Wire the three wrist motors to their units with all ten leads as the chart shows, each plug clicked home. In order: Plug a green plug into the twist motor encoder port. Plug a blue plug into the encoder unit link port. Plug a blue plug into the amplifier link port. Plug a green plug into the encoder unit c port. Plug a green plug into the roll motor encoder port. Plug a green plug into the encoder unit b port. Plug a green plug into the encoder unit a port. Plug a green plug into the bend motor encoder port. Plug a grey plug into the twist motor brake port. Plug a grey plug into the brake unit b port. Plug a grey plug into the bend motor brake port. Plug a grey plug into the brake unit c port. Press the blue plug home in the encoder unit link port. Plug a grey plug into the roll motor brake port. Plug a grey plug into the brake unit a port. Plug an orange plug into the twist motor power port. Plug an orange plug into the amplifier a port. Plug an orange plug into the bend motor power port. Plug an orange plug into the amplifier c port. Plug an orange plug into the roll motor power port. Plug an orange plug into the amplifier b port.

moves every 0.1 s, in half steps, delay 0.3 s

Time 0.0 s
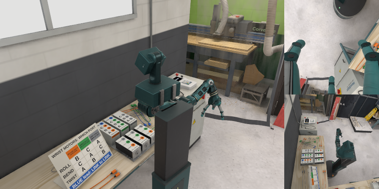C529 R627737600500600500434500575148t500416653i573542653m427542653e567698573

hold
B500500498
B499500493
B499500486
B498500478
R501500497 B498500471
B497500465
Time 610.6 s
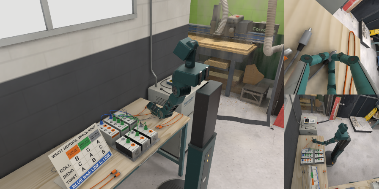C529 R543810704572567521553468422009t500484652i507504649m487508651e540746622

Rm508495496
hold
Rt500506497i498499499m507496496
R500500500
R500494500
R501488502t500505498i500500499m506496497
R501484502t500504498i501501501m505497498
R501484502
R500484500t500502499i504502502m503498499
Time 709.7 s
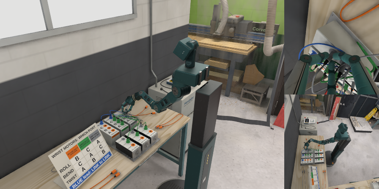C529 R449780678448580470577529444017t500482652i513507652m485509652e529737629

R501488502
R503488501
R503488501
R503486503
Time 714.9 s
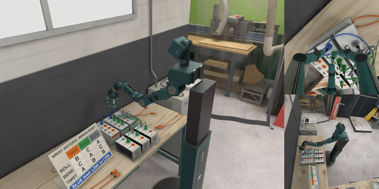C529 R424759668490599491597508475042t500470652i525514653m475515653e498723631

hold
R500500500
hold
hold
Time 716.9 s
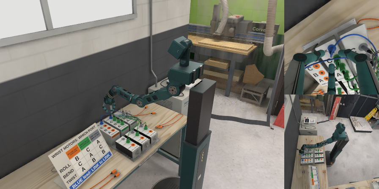C529 R419769663498600497599502486042t500470652i525514653m475515653e493721627

R500510500
R500510500500498500500
R501512497500498500500
R499512498500496500500i499499500m501500500
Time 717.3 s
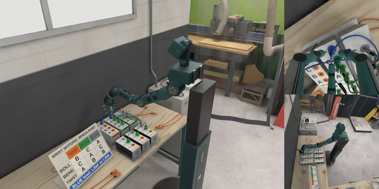C529 R419772663498600497599502487042t500470652i525514653m475515653e493721627

R500512500t500504500i496497500m505497500
R501512502
R501512502t500504500
R500512500i496498499m503498499
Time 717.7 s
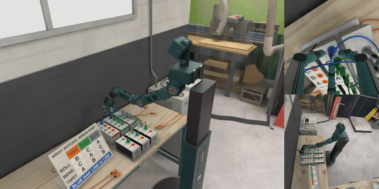C529 R419774663498600497599502490041t500471652i525514653m475514653e493721627

R500512500t500500501i499500500m501500500
R501512497t500501500
R500510500
R500510500
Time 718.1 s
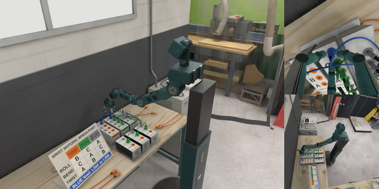C529 R419777663498600497599502490031t500475652i520512653m480512652e493721627

R501510502
R500508500
hold
R500502500
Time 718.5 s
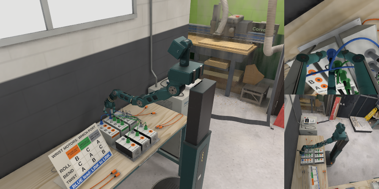C529 R419779663498600497599502490031t500476652i520512653m480512653e494721627

hold
Rt500501500i498499500m501499500
Rt500505500i495497500m504498500
hold
R501500502t500505500i495497500m504497500
Rt500505500i495497500m504497500
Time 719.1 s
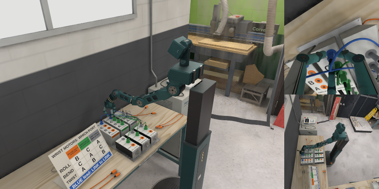C529 R419780663498600497599502489029t500476652i520511653m481511652e493721627

Rt500505500i495497500m504497500
Rt500499500i495497500m505497500
Rt500501499i498499499m501499499
Rt500508497i491495495m509495495
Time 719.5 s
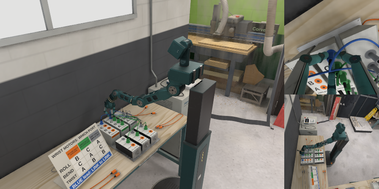C529 R419780664498600497599502490017t500482653i513508653m485508653e494721627

Rt500516493i482490488m517490489
Rt500518491i478487484m522487485
hold
Ri480488486
hold
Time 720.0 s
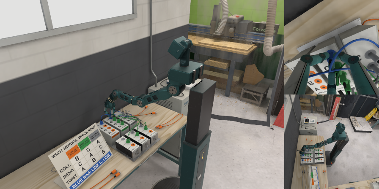C529 R419780664498600497599502490012t500484652i511506652m488507652e494721627

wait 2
R499496498
hold
Rt500517491i479489486m522487485
Rt500519489i477488484m524486483
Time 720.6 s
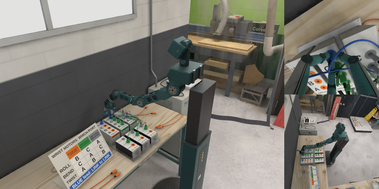C529 R419780664498600497599502489010t500485652i510506652m488507652e494721627

Ri477488484
Ri477488484
R500494500i477488484
R500492500
Ri477488484
R499490498501500502500i477489484
Ri477489484
R500488500i477489484
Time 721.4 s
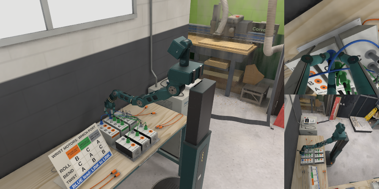C529 R419780664498600497599501490010t500485652i510506651m488507652e494721627

Ri477489485m524487483
Ri477489485m524487483
Ri478489485m524487483
Ri477489484m524487483
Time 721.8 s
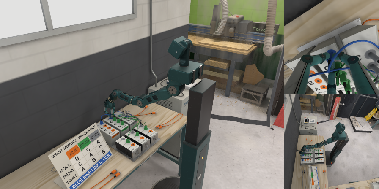C529 R419780664498600497599502490010t500485652i509505651m488507652e494722627

Ri477489484m524487483
Ri477490485m524487483
Ri478490485m524487483
Ri477490485m524487483
Ri477490485m524487483
R502494499498500501500i477490485m524487483
R502494499496500502500i477490485m525487483
R503494501497500503500i477490485m525487483
R503494501497500503500i477490485m525487483
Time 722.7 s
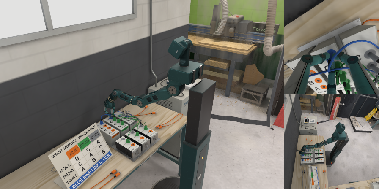C529 R419779664498600497599502490010t500485652i509505652m488507652e494722627

R503494501497500503500i477490485m525487483
R503494501496500502500i477487483
hold
hold
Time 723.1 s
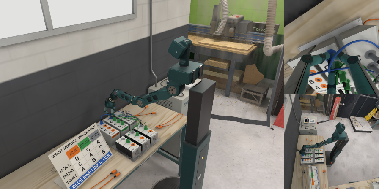C529 R420779664496600494599503490009t500485652i509505652m488507652e494722628

R502494499
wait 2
R502496499
R502498499
R502502499
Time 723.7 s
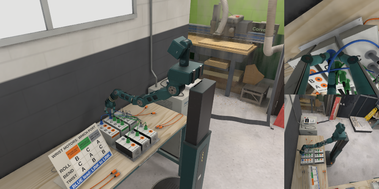C529 R420779664496600493599503489009t500485651i509505652m488507652e494722629

R500504500
hold
R503506501
hold
R502508499
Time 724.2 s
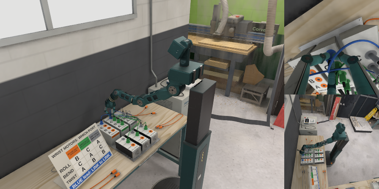C529 R420780664496600493599504489009t500486651i509505651m488507652e494721629

hold
R502510499
hold
R502512499
R500514500
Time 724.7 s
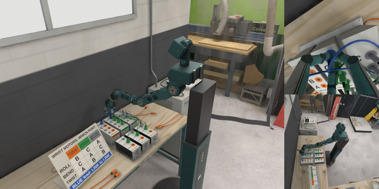C529 R420780664495600493599504489009t500486651i509505651m488507652e494721629

R500516500
hold
R502518499
hold
R501518497
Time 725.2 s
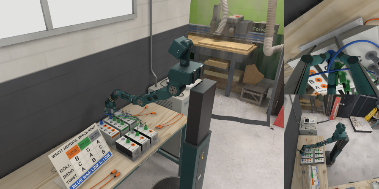C529 R420780664495600493599504489009t500486651i509505651m488507652e494721629

hold
hold
hold
hold
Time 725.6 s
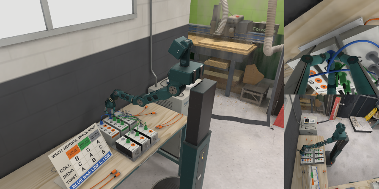C529 R420781664495600493599504489009t500486651i509505651m488507652e494721629

hold
R502516499499504498500
R502516499499506498500
R501518497500506500500
R501518497500506500500
R501518497499504498500
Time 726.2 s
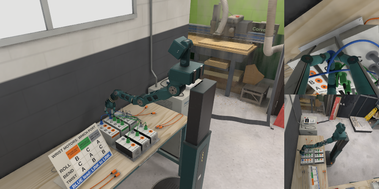C529 R420781664495600493599504488009t500486651i509505651m488507652e494721629

R501520497
R501522497
hold
R501522497
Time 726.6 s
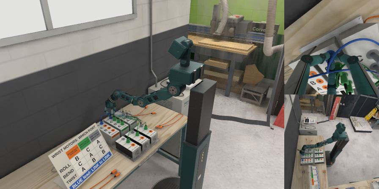C529 R420781664494600494599505484008t500486651i508505651m488507652e495722628

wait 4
R499520498
R499516498
R499514498
R499510498
R499508498
R499504498
